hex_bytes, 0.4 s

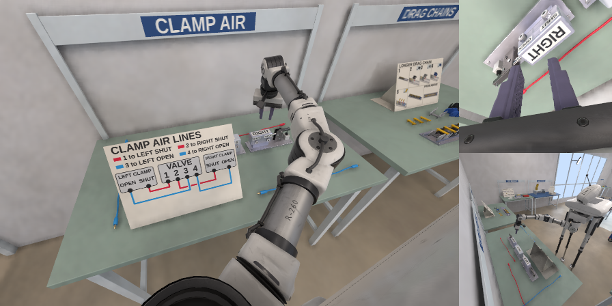R 158 417 678, 6 97 23, -97 0 26, 28. Base. Head -25 43. Camera 633, 0 68 73, 100 0 0

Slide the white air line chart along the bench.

800800800800800800BE891CB33716800800
